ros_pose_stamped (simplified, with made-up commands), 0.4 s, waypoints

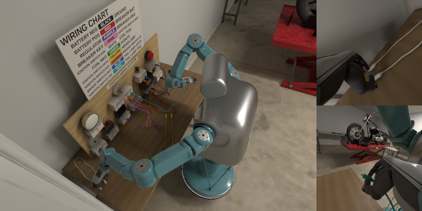R 335 -216 1004, 16 -56 -82, -83 -52 20, 2, tips 19 34 106, 18 58 108, 7 45 65. L 514 593 834, -5 0 -100, -14 -99 0, 10, tips 18 -29 106, 18 -65 108, 6 -44 74. Base. Camera 15 678 1927, 35 -52 -78, -87 -49 -6
right_pose: {position: {x: 0.3352, y: -0.2164, z: 1.0038}, orientation: {x: 0.848, y: -0.435, z: 0.208, w: 0.222}}
right_gripper: {position: 0.0020}
right_thumb: {thumb_x: 0.0187, thumb_y: 0.0341, thumb_z: 0.1060}
right_index: {index_x: 0.0184, index_y: 0.0576, index_z: 0.1080}
right_middle: {middle_x: 0.0066, middle_y: 0.0446, middle_z: 0.0647}
left_pose: {position: {x: 0.5140, y: 0.5926, z: 0.8339}, orientation: {x: 0.997, y: -0.070, z: -0.026, w: 0.000}}
left_gripper: {position: 0.0103}
left_thumb: {thumb_x: 0.0175, thumb_y: -0.0289, thumb_z: 0.1064}
left_index: {index_x: 0.0175, index_y: -0.0647, index_z: 0.1077}
left_middle: {middle_x: 0.0063, middle_y: -0.0438, middle_z: 0.0741}
base: {forward: 0.0000, left: 0.0000, turn_left: 0.000}

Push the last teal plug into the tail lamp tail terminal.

right_pose: {position: {x: 0.3851, y: -0.2104, z: 1.0583}, orientation: {x: 0.898, y: -0.310, z: 0.231, w: 0.208}}
right_gripper: {position: 0.0000}
right_thumb: {thumb_x: 0.0189, thumb_y: 0.0365, thumb_z: 0.1046}
right_index: {index_x: 0.0194, index_y: 0.0531, index_z: 0.1050}
right_middle: {middle_x: 0.0066, middle_y: 0.0446, middle_z: 0.0642}
left_pose: {position: {x: 0.5142, y: 0.5928, z: 0.8342}, orientation: {x: 0.997, y: -0.070, z: -0.026, w: 0.000}}
left_gripper: {position: 0.0102}
left_thumb: {thumb_x: 0.0175, thumb_y: -0.0287, thumb_z: 0.1064}
left_index: {index_x: 0.0180, index_y: -0.0642, index_z: 0.1072}
left_middle: {middle_x: 0.0062, middle_y: -0.0439, middle_z: 0.0744}
base: {forward: 0.0001, left: 0.0000, turn_left: 0.000}
